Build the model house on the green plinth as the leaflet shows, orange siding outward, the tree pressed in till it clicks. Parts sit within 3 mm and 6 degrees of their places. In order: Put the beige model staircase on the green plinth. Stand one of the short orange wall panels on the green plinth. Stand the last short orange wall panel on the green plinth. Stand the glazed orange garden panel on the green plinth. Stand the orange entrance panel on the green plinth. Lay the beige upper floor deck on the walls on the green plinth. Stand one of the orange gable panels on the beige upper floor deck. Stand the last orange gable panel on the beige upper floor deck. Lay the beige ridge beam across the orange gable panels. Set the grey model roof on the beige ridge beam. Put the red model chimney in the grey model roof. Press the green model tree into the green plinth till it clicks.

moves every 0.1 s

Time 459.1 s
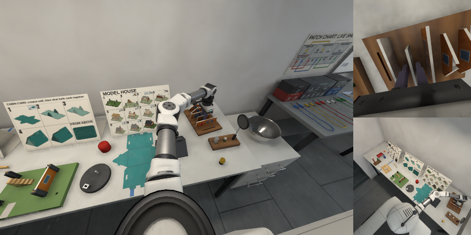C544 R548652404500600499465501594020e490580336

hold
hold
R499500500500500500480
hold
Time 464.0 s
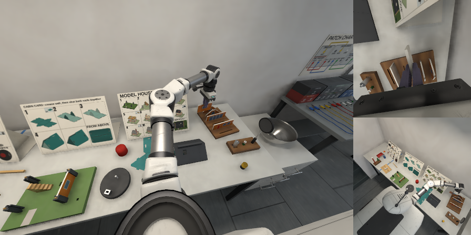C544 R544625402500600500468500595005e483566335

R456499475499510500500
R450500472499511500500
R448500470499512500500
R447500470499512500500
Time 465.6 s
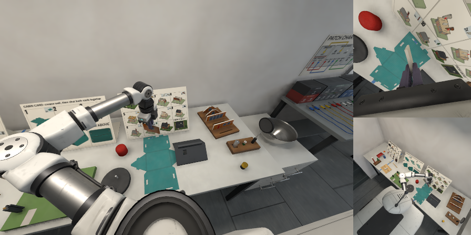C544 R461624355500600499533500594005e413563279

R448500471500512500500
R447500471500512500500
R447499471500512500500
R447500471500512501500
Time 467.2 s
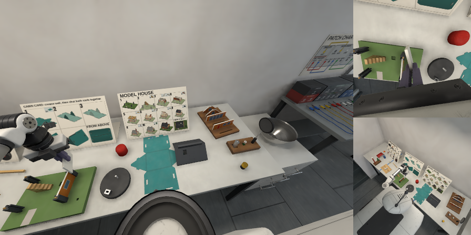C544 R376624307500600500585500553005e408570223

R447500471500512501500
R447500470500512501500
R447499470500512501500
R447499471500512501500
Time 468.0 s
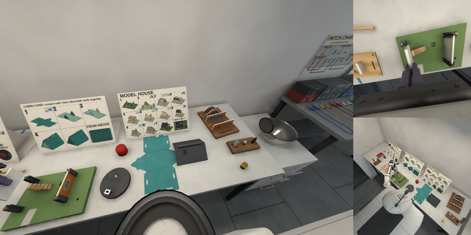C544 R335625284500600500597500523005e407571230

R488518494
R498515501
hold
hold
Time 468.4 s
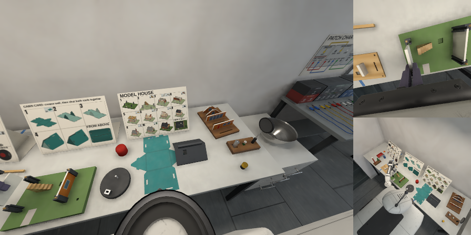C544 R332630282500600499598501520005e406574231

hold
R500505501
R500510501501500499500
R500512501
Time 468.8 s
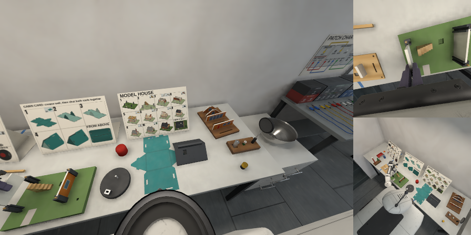C544 R332632282500600500598500520005e406575232

R499509501
R500508501
R500507500
hold
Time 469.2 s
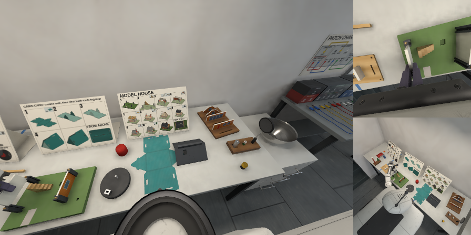C544 R332636283500600500598500520005e406577232

R500501500
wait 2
R500512500
R500523500
R500530500
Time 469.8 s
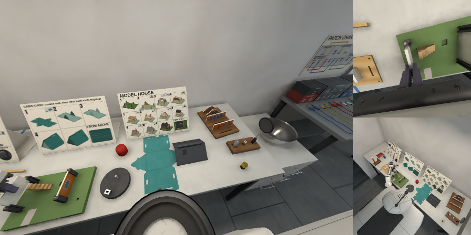C544 R332640282500600500598499520005e406579232

R500526501
R500519500
R500512500
R500506500
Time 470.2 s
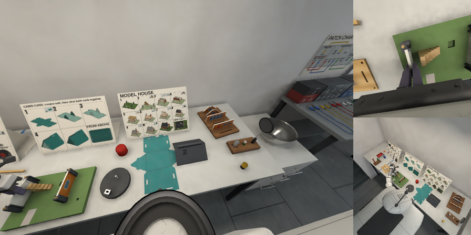C544 R332648283500600500598499520005e406583232

hold
hold
R500500500500500500514
R500500500500500500512
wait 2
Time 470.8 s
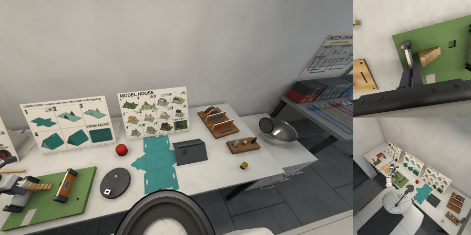C544 R332649283500600500598500520005e406583233

hold
hold
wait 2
R500489500
R501476500500499500505
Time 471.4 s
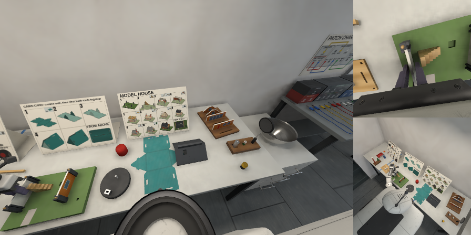C544 R332648283500600500598500520017e406583232

R507462503500498500500
R515458507499496500509
R527459514499493500500
R538466519499490499500
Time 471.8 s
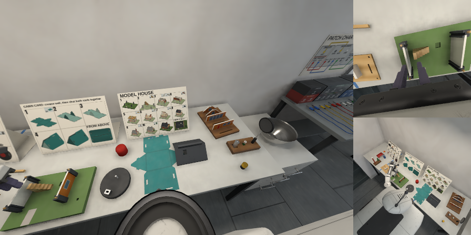C544 R337632285500600499597500526026e407574228

R546479523499489499500e503492486
R550491525498489499500
R553499527498490499500
R554500527498490498500
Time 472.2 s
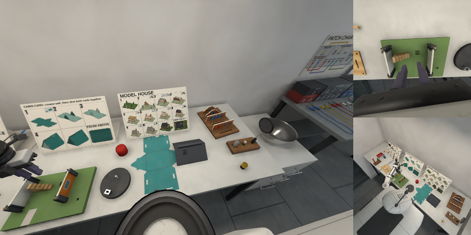C544 R354626294500600497592501538026e408572223

R553500527499489498500
R552501527499489498500
R553501527499489498500
R553501527499490498500
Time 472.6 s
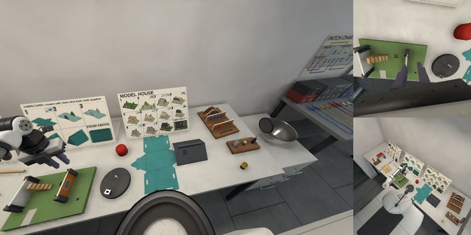C544 R378626306503600495585500553026e408571225

R553500527499490499500
R553500527499490498500
R553500527499489498500
R552501526499489498500
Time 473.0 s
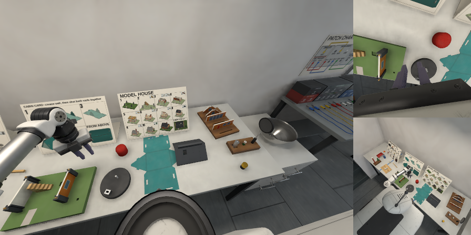C544 R399626317505600494576500565026e407569231

R552501526499490498500
R552500526499490498500e497501529
R553500527499490498500e498500533
R553500527499489498500e499500534
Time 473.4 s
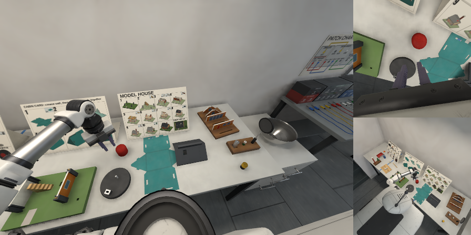C544 R420626328508599493566500575026e406569242

R552500527499489499500e500500535
R552499527499490499500
R552500527499490498500
R552500526499490498500
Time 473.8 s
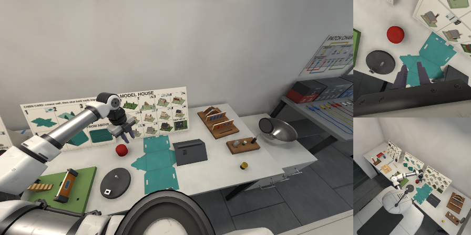C544 R441627339510599493554500584026e406569258

R552500527499489498500
R552500527500490498500
R552500527500490498500
R552500526500490498500
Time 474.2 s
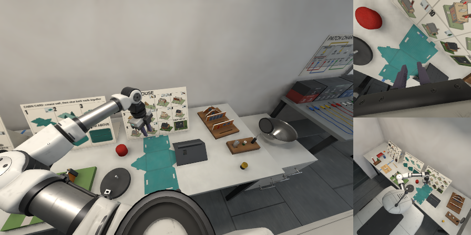C544 R460627349513599494543500590026e411567275

R553500527499489498500
R552500527499489498500e521502544
R552500527500489498500
R552500527500490498500
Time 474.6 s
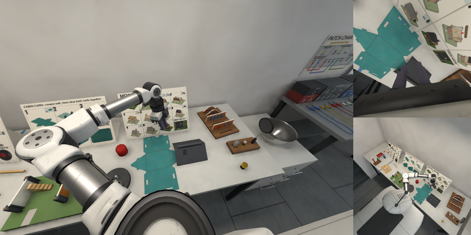C544 R484626361517598495527500596026e419567292

R552500527500490498500
R552500528500490498500
R552500527501490498500
R552500527501490498500
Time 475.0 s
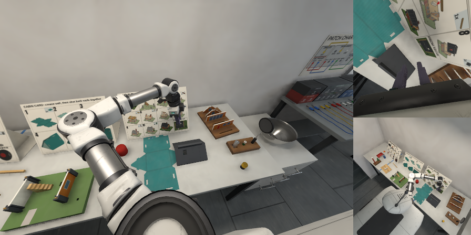C544 R505626372520598497513500599026e431567308

R552500527500489499500
R552499528500489498500e540502532
R552499528501490498500e542503530
R552500528501490498500e543503527
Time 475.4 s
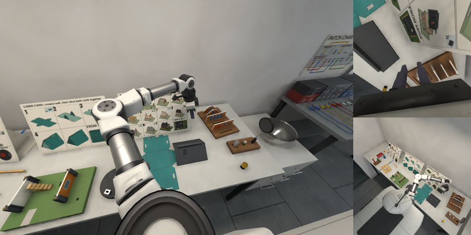C544 R526626383522598500499500600026e447567322

R552500527501490498500e545503525
R552500527501489498500
R552500528501489498500
R552500529501489498500
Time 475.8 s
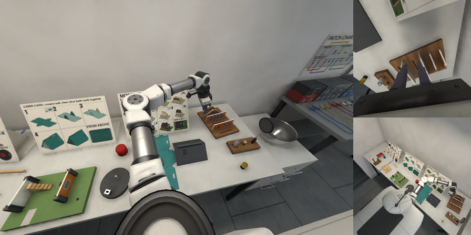C544 R548626395524597504484500599026e467568331

R552500528501490498500
R550502527501490499500
R544512524501490499500
R535523520501491499500
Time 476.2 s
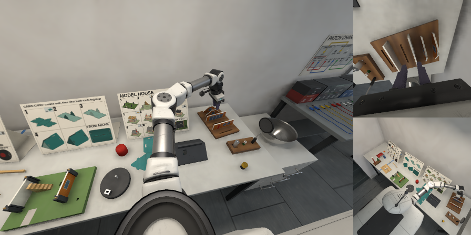C544 R568628405525597507470500595026e490570336

R520528513
R508524506501498499500
R500515502
hold
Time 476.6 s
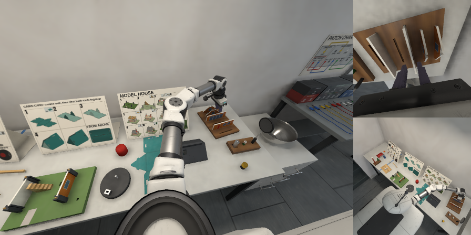C544 R573637408526596509465500594026e497576336

hold
hold
R500510500
R500519500500500500495
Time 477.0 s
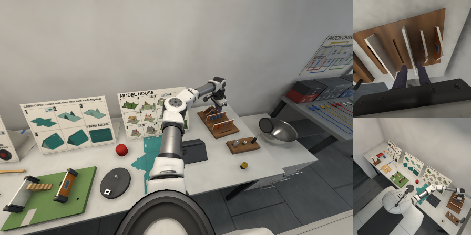C544 R573639408526596509465500594026e497576337

R500526500
R500525501500500500494
R500524500
R500521500
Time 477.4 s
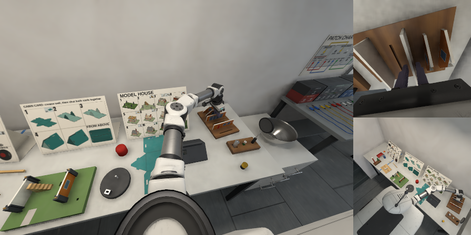C544 R573649409526596509465500594020e498581336

R500513500
hold
hold
R500499500500500500480
hold
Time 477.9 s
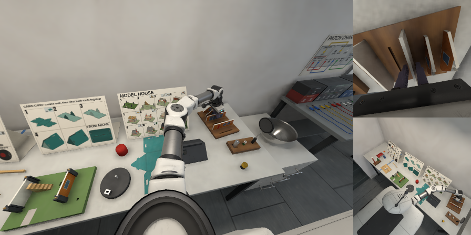C544 R573652409526596509465500594020e498583336

hold
hold
hold
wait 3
R500491500
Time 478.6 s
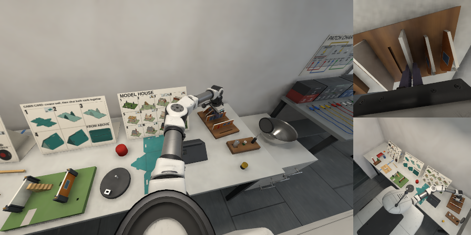C544 R573651409526596509465500594005e498583336

R500480500
R500468500
R500464499
R500466500
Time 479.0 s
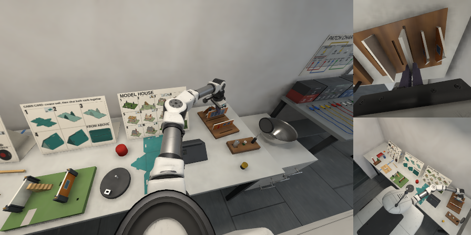C544 R573639408526596510465500594005e497577336

R499473500
R500485500
hold
hold
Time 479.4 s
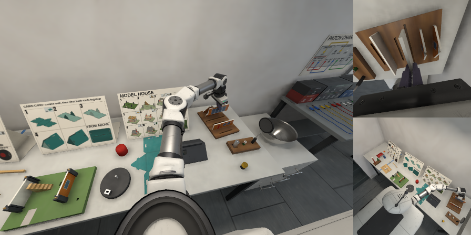C544 R573633408526596509465500594005e497574336

hold
hold
R492492497500504500500
R485484492500509500500
R475475488500513500500
